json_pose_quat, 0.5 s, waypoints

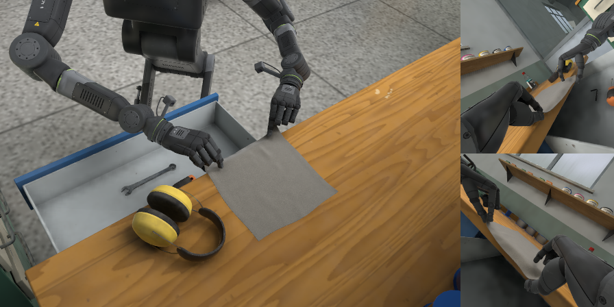R 461 257 161, 20 65 -73, 21 70 68, 29, tips 15 9 125, 15 61 126, 6 44 74, -10 40 66, -21 39 59. L 324 388 170, 68 -11 -72, -71 11 -69, 0, tips 14 -38 126, 17 -51 126, 6 -44 65, -10 -42 58, -22 -41 52. Camera 1053 308 904, -65 -2 -76, -13 99 9
{"right": {"position": [0.461, 0.257, 0.161], "rotation": [0.055, 0.138, 0.920, 0.362], "gripper": 0.029, "thumb": [0.015, 0.009, 0.125], "index": [0.015, 0.061, 0.126], "middle": [0.006, 0.044, 0.074], "ring": [-0.010, 0.040, 0.066], "little": [-0.021, 0.039, 0.059]}, "left": {"position": [0.324, 0.388, 0.170], "rotation": [0.241, -0.602, 0.705, -0.286], "gripper": 0.000, "thumb": [0.014, -0.038, 0.126], "index": [0.017, -0.051, 0.126], "middle": [0.006, -0.044, 0.065], "ring": [-0.010, -0.042, 0.058], "little": [-0.022, -0.041, 0.052]}}

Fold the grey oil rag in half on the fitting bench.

{"right": {"position": [0.458, 0.250, 0.167], "gripper": 0.024, "thumb": [0.015, 0.008, 0.125], "index": [0.017, 0.050, 0.125], "little": [-0.020, 0.039, 0.059]}, "left": {"rotation": [0.242, -0.602, 0.706, -0.285], "thumb": [0.016, -0.056, 0.120], "index": [0.019, -0.037, 0.120], "middle": [0.006, -0.045, 0.063], "ring": [-0.010, -0.043, 0.056], "little": [-0.022, -0.042, 0.051]}}
